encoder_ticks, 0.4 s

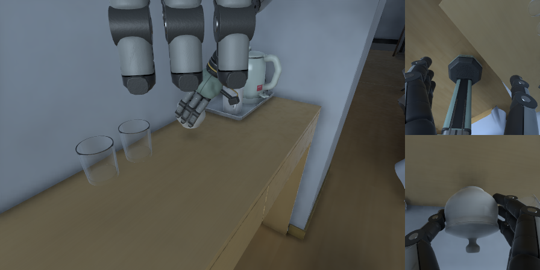R joints -35 112 9 116 -46 -22 65, 512 -513 883, 43 -26 -87, 52 85 0, 80, tips 0 -51 145, 23 41 146, 0 47 146, -23 40 146. L joints 138 -15 -131 65 -59 64 -100, 562 -78 1141, 0 0 -100, 0 -100 0, 126, tips 0 76 145, 23 -74 147, 0 -74 147, -23 -74 147. Torso joints 699. Camera 571 106 1162, -12 -86 -50, -99 15 -1
1655,3323,2155,3362,1526,1793,2789,80,0,-51,145,23,41,146,0,47,146,-23,40,146,3619,1882,554,2790,1377,2774,912,126,0,76,145,23,-74,147,0,-74,147,-23,-74,147,699

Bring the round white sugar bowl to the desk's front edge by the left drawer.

1602,3370,2201,3397,1549,1788,2797,66,0,-16,139,23,21,143,0,29,146,-23,20,144,3619,1883,554,2791,1377,2773,912,126,0,76,145,23,-74,147,0,-74,147,-23,-74,147,699
